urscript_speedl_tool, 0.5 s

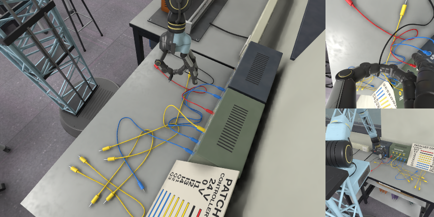R 57 562 463, 0 96 -28, 98 -5 -18, 0, tips 0 -11 159, 30 94 176, 0 7 161, -30 95 176. Camera 712, 2 89 46, 100 -3 0

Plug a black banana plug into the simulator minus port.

speedl(in_tool([-0.105, 0.044, 0.059, -0.28, -0.01, -1.06]), a=5)
rq_move(255)
set_thumb([0.000, 0.000, 0.000])
set_index([0.000, 0.000, 0.000])
set_middle([0.000, 0.000, 0.000])
set_ring([0.000, 0.000, 0.000])
